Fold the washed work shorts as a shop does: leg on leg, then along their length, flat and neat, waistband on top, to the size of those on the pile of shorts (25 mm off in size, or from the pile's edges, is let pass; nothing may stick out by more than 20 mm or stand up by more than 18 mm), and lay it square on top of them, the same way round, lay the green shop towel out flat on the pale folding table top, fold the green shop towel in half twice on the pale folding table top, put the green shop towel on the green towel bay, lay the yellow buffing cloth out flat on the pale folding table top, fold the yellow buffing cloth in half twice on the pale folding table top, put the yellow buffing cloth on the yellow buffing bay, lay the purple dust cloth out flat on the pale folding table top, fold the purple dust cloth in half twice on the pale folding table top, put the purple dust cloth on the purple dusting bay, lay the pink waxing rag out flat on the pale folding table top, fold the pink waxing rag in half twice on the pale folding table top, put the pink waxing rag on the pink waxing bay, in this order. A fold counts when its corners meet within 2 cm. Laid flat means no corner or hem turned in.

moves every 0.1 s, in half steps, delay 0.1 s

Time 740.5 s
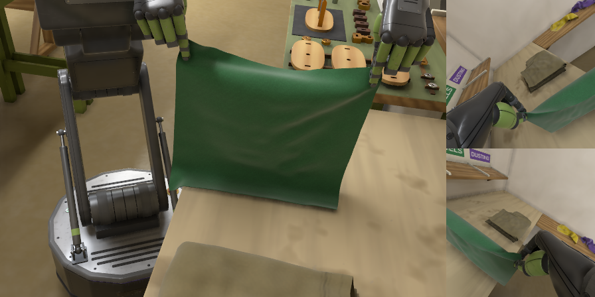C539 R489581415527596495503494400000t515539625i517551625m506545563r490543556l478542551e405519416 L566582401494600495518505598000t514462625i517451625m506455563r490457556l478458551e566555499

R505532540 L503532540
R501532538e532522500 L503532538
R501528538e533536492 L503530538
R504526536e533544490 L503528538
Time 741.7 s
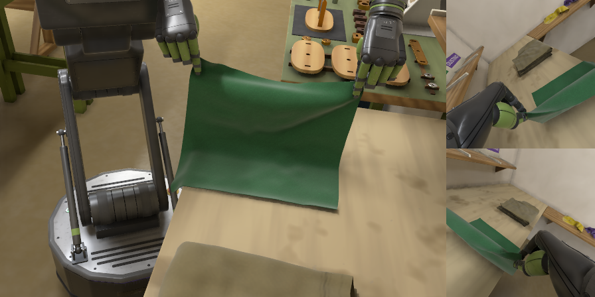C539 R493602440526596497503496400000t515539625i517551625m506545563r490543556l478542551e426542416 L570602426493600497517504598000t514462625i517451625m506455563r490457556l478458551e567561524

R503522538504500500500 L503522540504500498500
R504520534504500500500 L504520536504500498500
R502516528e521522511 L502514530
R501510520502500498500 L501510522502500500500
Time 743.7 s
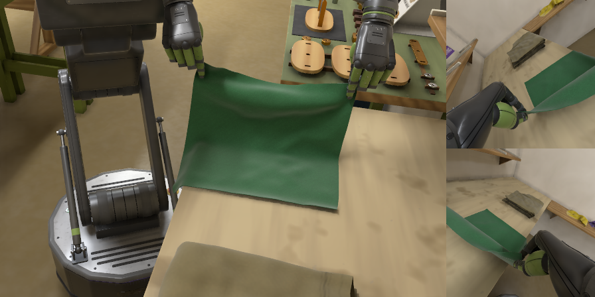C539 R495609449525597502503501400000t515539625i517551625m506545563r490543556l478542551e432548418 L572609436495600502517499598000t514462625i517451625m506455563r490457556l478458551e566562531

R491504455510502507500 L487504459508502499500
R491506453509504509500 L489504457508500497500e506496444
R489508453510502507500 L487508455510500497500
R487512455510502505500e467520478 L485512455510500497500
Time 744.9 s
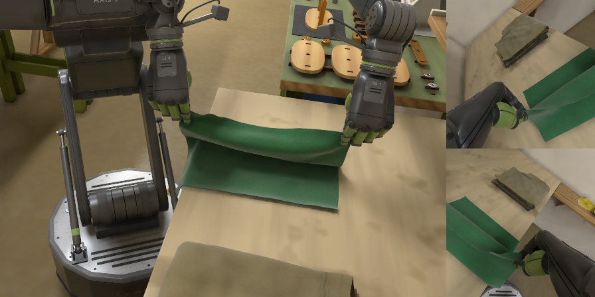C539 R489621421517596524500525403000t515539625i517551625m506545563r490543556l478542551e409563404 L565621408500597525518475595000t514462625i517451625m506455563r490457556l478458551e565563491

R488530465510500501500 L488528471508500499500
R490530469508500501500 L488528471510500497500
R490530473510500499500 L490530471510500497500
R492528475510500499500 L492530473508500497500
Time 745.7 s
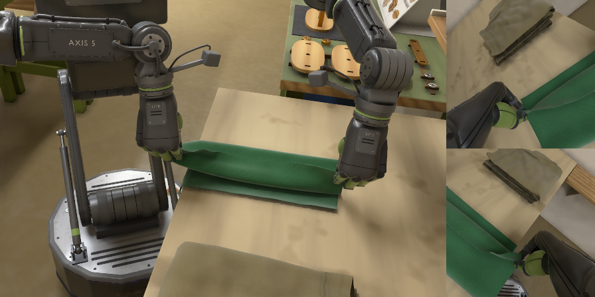C539 R486633410517591537500538407000t515539625i517551625m506545563r490543556l478542551e402571403 L562633397502593538517462591000t514462625i517451625m506455563r490457556l478458551e557568474

R498518496504500498500e500506502 L498516494504500498500
R496516496504500498500 L496512496502500498500
R496510498504500500500 L496508498502500498500
R496508500 L496506500
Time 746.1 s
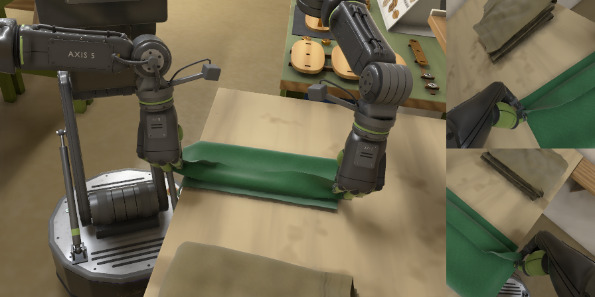C539 R486638409517590541500541409000t515539625i517551625m506545563r490543556l478542551e402574404 L562638395502591542517459590000t514462625i517451625m506455563r490457556l478458551e553570469

R498502500 L498500500
hold
R498498502
hold
hold
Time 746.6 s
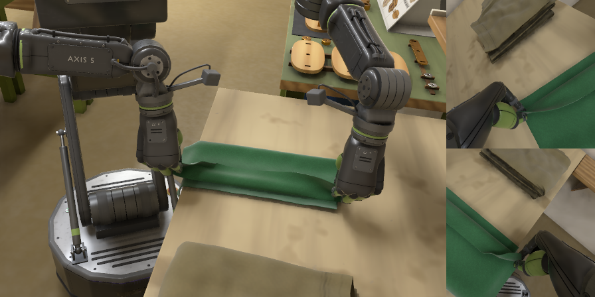C539 R486639409517589541500542409000t515539625i517551625m506545563r490543556l478542551e402574404 L562639395503591542517458589000t514462625i517451625m506455563r490457556l478458551e553570469

R498498502502502498500 L496496502504500500500
R496498502504504498500 L496498502506498502500
R494500500508506497500 L498498500508498503500
R492498499508508497500 L500500500510498503500
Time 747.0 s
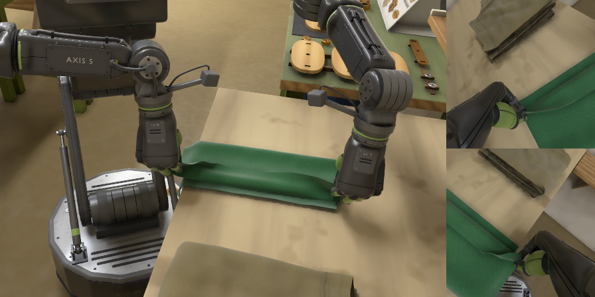C539 R486639409518588543498544410000t515539625i517551625m506545563r490543556l478542551e401574404 L562639395501589545516456588000t514462625i517451625m506455563r490457556l478458551e552570467

R492498499508508497500 L500500500510496503500
R494500500510508495500 L500500500510496503500
R494500500510508495500 L500498500510496503500
R494500502508508495500 L498498500510496503500
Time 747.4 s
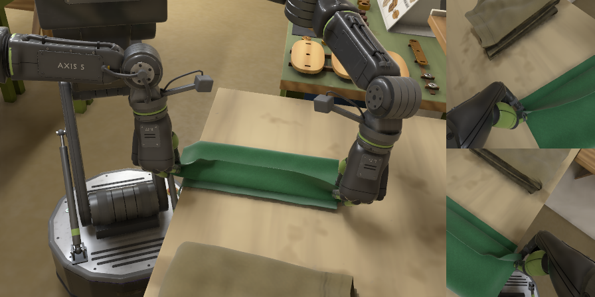C539 R485640409524584548495551414000t515539625i517551625m506545563r490543556l478542551e399576403 L563639395498586551515450585000t514462625i517451625m506455563r490457556l478458551e547571461

R494498502508508497500 L498498500512496503500
R494500500510506497500 L496498504510498505500
R494500500508506497500 L492498505506500502500
hold
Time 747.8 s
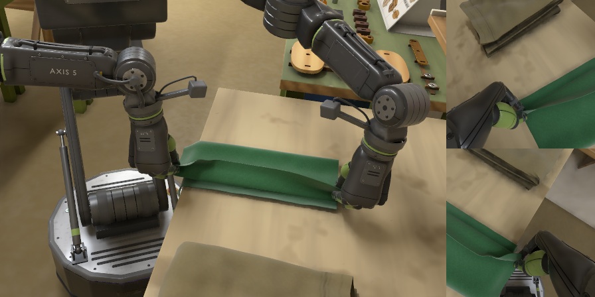C539 R485640409529580552492557418000t515539625i517551625m506545563r490543556l478542551e396578403 L562640395494582557515444582000t514462625i517451625m506455563r490457556l478458551e536573451

R498498502502502498500
hold
hold
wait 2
R498496502
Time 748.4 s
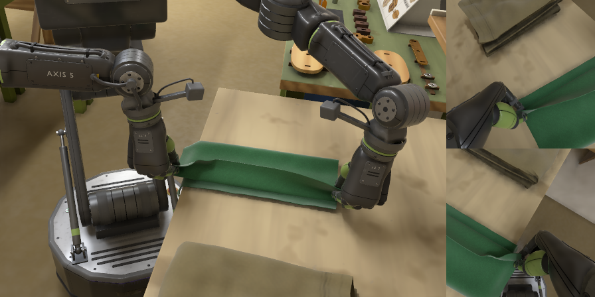C539 R485640409531579553491558419000t515539625i517551625m506545563r490543556l478542551e395579403 L562640395494582558515444581000t514462625i517451625m506455563r490457556l478458551e533573449

R496494504
R494494504
R492496503
R490496501
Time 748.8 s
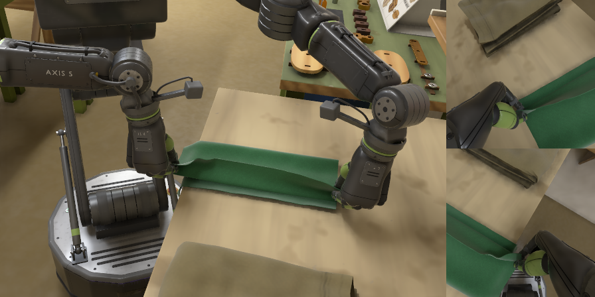C539 R484639409531579553491558419000t515539625i517551625m506545563r490543556l478542551e394579403 L562640395494582558515444581000t514462625i517451625m506455563r490457556l478458551e533573449

R490498501
R492498501
hold
R496496502
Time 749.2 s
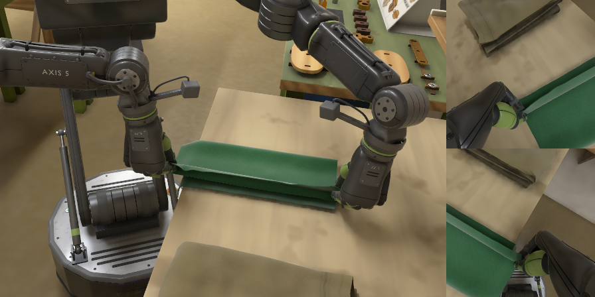C539 R483639409531579553491558419000t515539625i517551625m506545563r490543556l478542551e393579403 L562640395494582558515444581000t514462625i517451625m506455563r490457556l478458551e533573449

hold
R496498502
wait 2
L498496504498500500500e519498513
R496500502498500502500 L498496504496500500500
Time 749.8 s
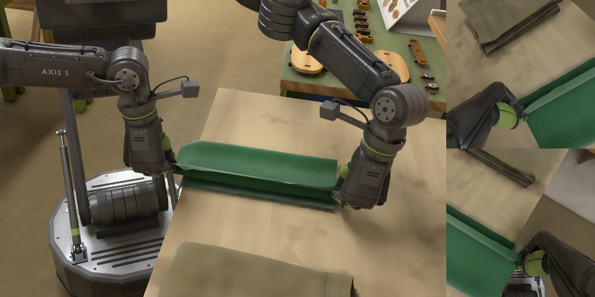C539 R483639409531579553491558419000t515539625i517551625m506545563r490543556l478542551e393579403 L562640395494582557515444581000t514462625i517451625m506455563r490457556l478458551e535573450

R498500500494500502500 L500498506494500498500
R498498498494498502500 L498496502490500497500
R496502496494498502500 L496498502490502497500
R496502496494500502500 L496498500490502499500
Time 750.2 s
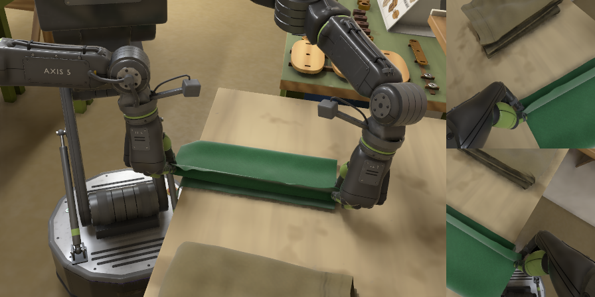C539 R483639408530581551491555417000t515539625i517551625m506545563r490543556l478542551e394578403 L562640394495584553515448584000t514462625i517451625m506455563r490457556l478458551e544571457

R496502496492500499500 L496498498490502499500
R498502496492500499500 L496498500490502497500e517508519
R498502496 L498498502492502497500
R498502498498500502500 L498498502
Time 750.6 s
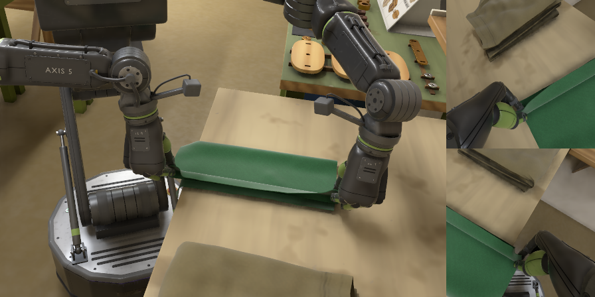C539 R483640407530583547491551414000t515539625i517551625m506545563r490543556l478542551e394578403 L562640393497588548516453587000t514462625i517451625m506455563r490457556l478458551e547571461

R496502500498500502500 L496500502498500500500
hold
hold
L498496502
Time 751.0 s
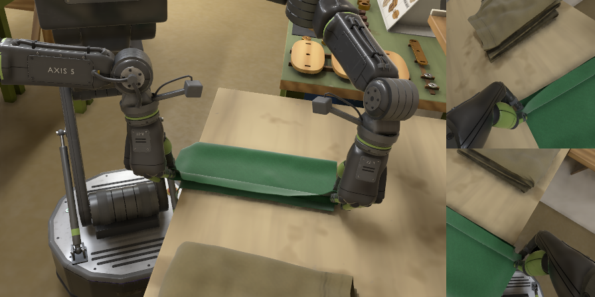C539 R483641407529584545490550414000t515539625i517551625m506545563r490543556l478542551e395578403 L562641393497589546516455588000t514462625i517451625m506455563r490457556l478458551e548572462

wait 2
Rt501514495i502488496 L498496502t502484495i502511495
R496496502t501506497i501497498m500499504r500498502l501499502 L498494502498500500500t501493497i500502498m500501504r500502502l501501502
R496494502498500500500t500494499i498512501m500499509r500498506l501497504 Lt501505499i498490500m500501509r500501503l501501503
Rt500489499i498519501m500500508r500498509l501498507 L498494502498500500500t501512499i498485500m500499508r500502508l500501505
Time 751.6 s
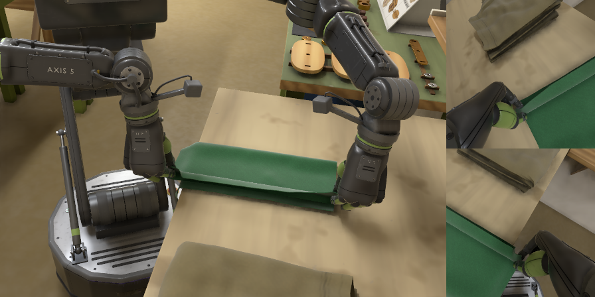C539 R483641407529584545490550414000t515537625i517550625m506544565r490541557l479541552e395578403 L562640393497589546516455588000t514461625i517448625m506456565r490458557l479459552e548572463

R498494502498500500500t500489499i497520500m500500506 L498496500498500500500t501513500i498484500m500500507r500501505l500501504
R498494502496500498500t500492500i499508499r500500504 L498496500496500500500t500508500i499490500
R498494502t500497500m500500502l500500502 L498496502i500497500r500500502l500500502
R498494502498500500500m500500502 L500494502498500500500l500500502
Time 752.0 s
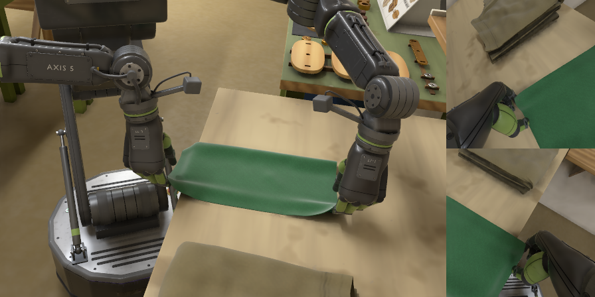C539 R483640407529585543491548413014t515527624i515568626m506544573r490540565l479539559e394577403 L562640393497590544516457589014t515473624i515433625m506456574r490460563l478460557e549572463

R498496502496498500500i500499500 L500494500494500500500r500500502
R494498502496498500500i500499500 L502496500490500499500r500500502l501501502
R488498501496498500500 L508496503486502499500t500499500
R482496501496498500500 L512496501484502499500
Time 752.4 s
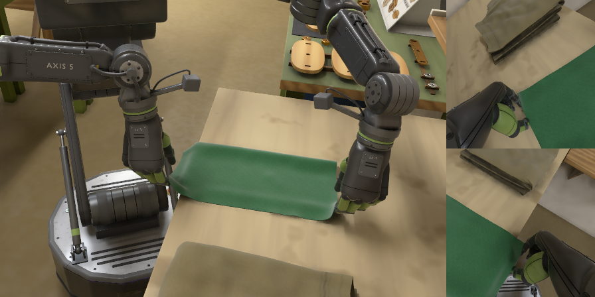C539 R482640407529586542491546412014t515527624i515567625m506544574r490540566l479539560e394577403 L563640392498592539516462591014t515474624i515433625m506456574r490460566l479461559e551572466

R478498501496496500500 L514494499484502497500
R476498500494496502500e484490497 L514494497484502497500
R478496503492492501500 L512492501484500499500
R482492505488486501500 L508490505482498499500
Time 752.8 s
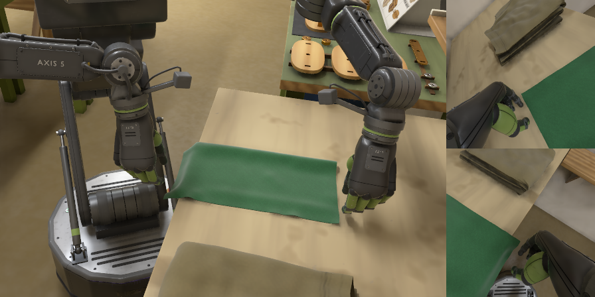C539 R477640407527588539495541409014t515527624i515567625m506544574r490540566l479539560e390575402 L567639391499596527517474595013t515473624i515433625m506456574r490460566l479461560e555572472

R480486505486480501500 L507480509482498497500
R480476507484476503500 L507470511482498497500
R482472505484476503500 L505462512482498499500
R484470505484476503500 L503460514482498499500
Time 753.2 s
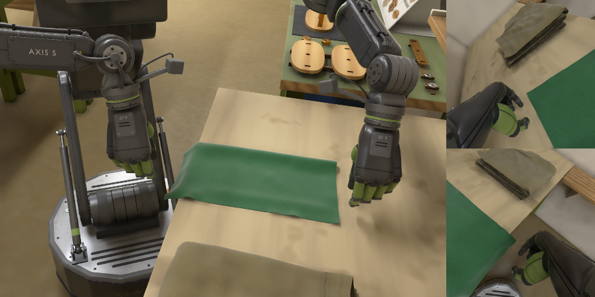C539 R474636407520592533508532406014t515527624i515567625m506544574r490540566l479539560e387573402 L569635392501599515515485598013t515473624i515433625m506456574r490460566l479461560e560571480

R490468503484476501500 L499458516482494499500e521482546
R494470504482476501500 L495458518484492501500
R496470504482476501500e498470498 L493458522484492501500
R496468506482476503500 L490456525484492501500
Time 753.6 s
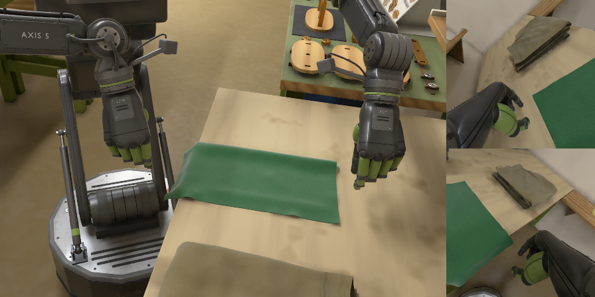C539 R472630407514596523524520405014t515527624i515567625m506544574r490540566l479539560e385568401 L569627395501600502511498599013t515473624i515433625m506456574r490460566l479461560e564568491

R495468508482478503500 L484454529484492501500
R495470510482478501500 L480454533484492503500
R497472508482478501500 L478454531484492503500
R500474506484480501500 L478458527486492501500
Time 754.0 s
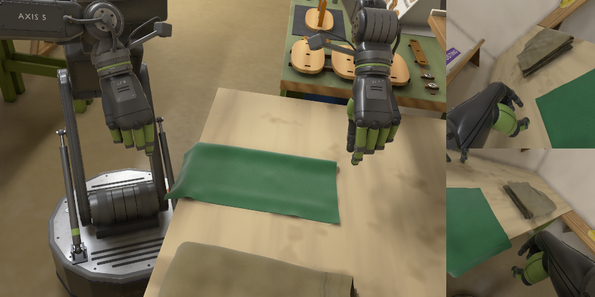C539 R471623408509599510542506409014t515527624i515567625m506544574r490540566l479539560e384561401 L565616402500599488504512599013t515473624i515433625m506456574r490460566l479461560e568564506

R500480506488484501500 L482466523490494501500
R498484504492488501500 L487472519492496501500
R496492502496494500500 L491482511
hold
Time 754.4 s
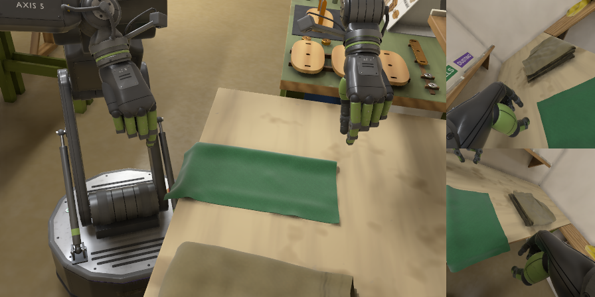C539 R471620409507600505550500413014t515527624i515567625m506544574r490540566l479539560e384559401 L563611405500598482500518598013t515473624i515433625m506456574r490460566l479461560e568563512

hold
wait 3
L498498502
hold
hold
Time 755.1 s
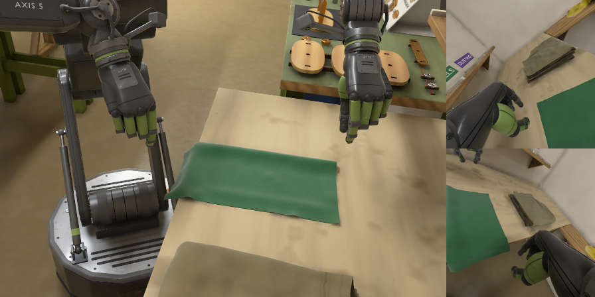C539 R471621409508600505550500413014t515527624i515567625m506544574r490540566l479539560e384559401 L563611405500598482500518598013t515473624i515433625m506456574r490460566l479461560e568563513

R513502509498502498500 L494508506500502502500
R529508516496506494500 L489520509498504504500
R545514523495508492500e558518502 L487532513498506506500
R554520528493510489500 L485542517497508508500
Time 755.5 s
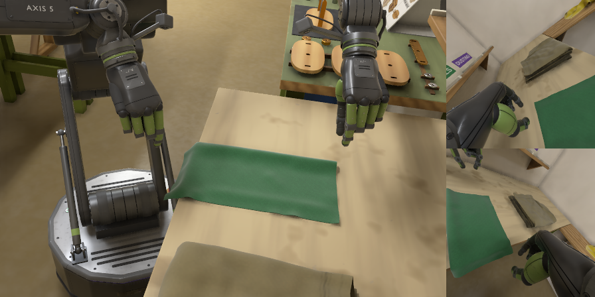C539 R476622411511599503547497412014t515527624i515567625m506544574r490540566l479539560e388560401 L561614406497598482502519598013t515473624i515433625m506456574r490460566l479461560e568563514

R560524532491512487500 L485550519499512510500
R562524534491512487500e579534517 L487550519497512512500
R560524530491512485500 L489548517497512512500
R556522528491514485500 L489542515497512512500
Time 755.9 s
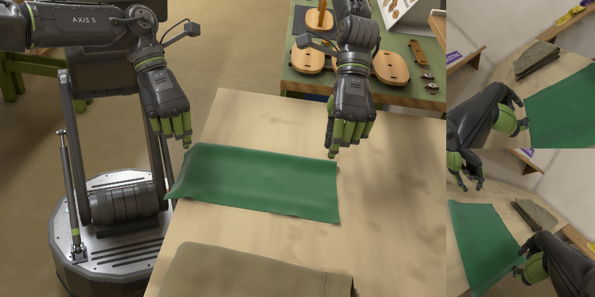C539 R491628418521598494538487408014t515527624i515567625m506544574r490540566l479539560e407569404 L558626410487597481509521597013t515473624i515433625m506456574r490460566l479461560e568567516

R546520525491514485500 L489534513497512510500
R536520525491512485500 L491530513497512510500
R525520518493510487500e532546524 L491526511497510510500
R517518513495510492500 L491524509497508508500
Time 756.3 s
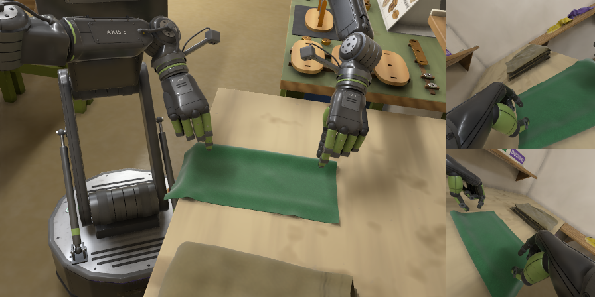C539 R501633422529595486528478406014t515527624i515567625m506544574r490540566l479539560e417578410 L557634413478595480516523596013t515473624i515433625m506456574r490460566l479461560e567570516

R511514509496506494500e515538517 L491518507
R509514509 L493514508
R510514507e507530513 L493512508
R510514507e507530515 L496512506
